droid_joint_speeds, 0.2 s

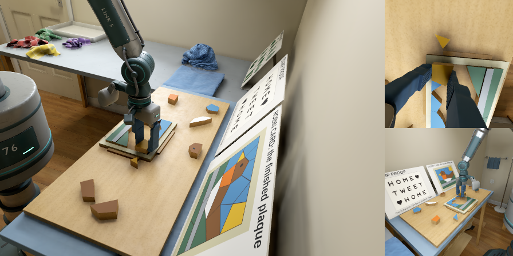R joints -30 39 115 0 26 -62, 451 246 50, 0 0 -100, -100 -4 0, 37. Torso joints 255. Camera 887 -199 554, -41 71 -58, 83 55 9

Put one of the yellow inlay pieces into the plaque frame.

[-0.02, 0.01, -0.01, 0.00, 0.00, 0.02, 0.62, 0.000]
